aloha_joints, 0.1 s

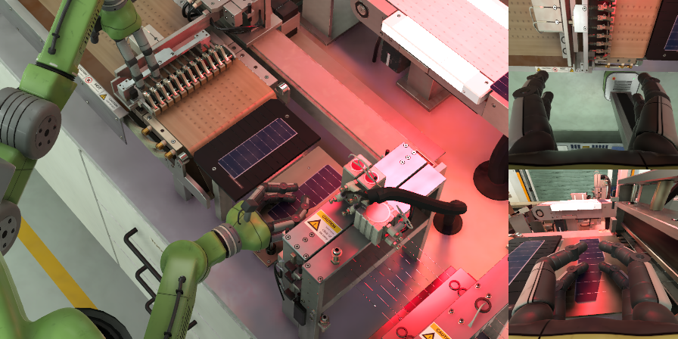R joints -38 -21 48 59 86 49 -17, 606 4 214, 99 -6 -15, -6 -100 0, 15, tips 18 -15 146, 18 16 147, -18 16 147, -18 -16 147. L joints 24 11 90 17 72 -162 138, 517 396 358, 0 0 -100, 0 -100 0, 126, tips 18 74 147, 18 -74 147, -18 -74 147, -18 74 147. Torso joints 773. Camera 34 -581 1592, 34 42 -84, 76 -65 -2
[0.426, 0.193, 1.568, 0.292, 1.257, -2.821, 2.401, 1.00, 0.018, 0.074, 0.147, 0.018, -0.074, 0.147, -0.018, -0.074, 0.147, -0.018, 0.074, 0.147, -0.664, -0.366, 0.844, 1.025, 1.500, 0.848, -0.289, 0.12, 0.018, -0.015, 0.146, 0.018, 0.016, 0.147, -0.018, 0.016, 0.147, -0.018, -0.016, 0.147, 0.773]

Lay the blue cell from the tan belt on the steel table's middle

[0.426, 0.195, 1.567, 0.290, 1.258, -2.821, 2.402, 1.00, 0.018, 0.074, 0.147, 0.018, -0.074, 0.147, -0.018, -0.074, 0.147, -0.018, 0.074, 0.147, -0.659, -0.360, 0.840, 1.020, 1.503, 0.843, -0.285, 0.12, 0.018, -0.015, 0.146, 0.018, 0.015, 0.147, -0.018, 0.016, 0.147, -0.018, -0.016, 0.147, 0.773]
